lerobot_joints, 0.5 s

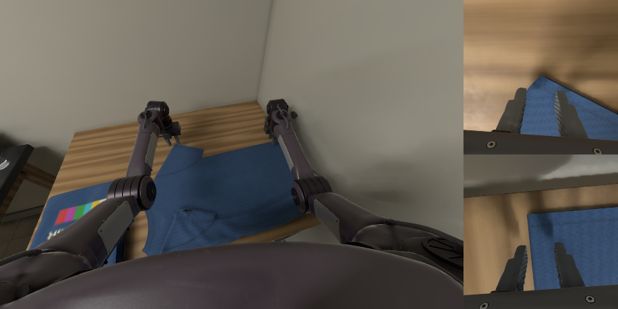R joints 38 5 -7 59 6 -95 76, 642 -264 37, 3 -14 -99, -98 -19 -1, 31. L joints 47 2 3 45 -14 -92 15, 667 245 35, 0 0 -100, 8 -100 0, 33. Torso joints 745. Base. Head -5 54. Camera 131 -6 646, 58 -5 -81, -9 -100 0
{"right_j1.pos": 38.2, "right_j2.pos": 5.0, "right_j3.pos": -7.4, "right_j4.pos": 59.2, "right_j5.pos": 6.3, "right_j6.pos": -95.2, "right_j7.pos": 75.7, "right_grip.pos": 28, "left_j1.pos": 46.6, "left_j2.pos": 2.4, "left_j3.pos": 3.0, "left_j4.pos": 45.5, "left_j5.pos": -13.7, "left_j6.pos": -91.8, "left_j7.pos": 14.6, "left_grip.pos": 30, "t1.pos": 744.9, "forward.pos": 0.0, "left.pos": 0.0, "turn_left.pos": 0.0, "pan.pos": -5.1, "tilt.pos": 54.0}

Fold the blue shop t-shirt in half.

{"right_j1.pos": 39.5, "right_j2.pos": 4.7, "right_j3.pos": -7.1, "right_j4.pos": 56.4, "right_j5.pos": 6.2, "right_j6.pos": -94.1, "right_j7.pos": 75.5, "right_grip.pos": 28, "left_j1.pos": 49.3, "left_j2.pos": 2.9, "left_j3.pos": 2.6, "left_j4.pos": 40.3, "left_j5.pos": -13.7, "left_j6.pos": -89.6, "left_j7.pos": 13.3, "left_grip.pos": 30, "t1.pos": 744.8, "forward.pos": -0.2, "left.pos": 0.0, "turn_left.pos": 0.0, "pan.pos": -5.0, "tilt.pos": 54.0}
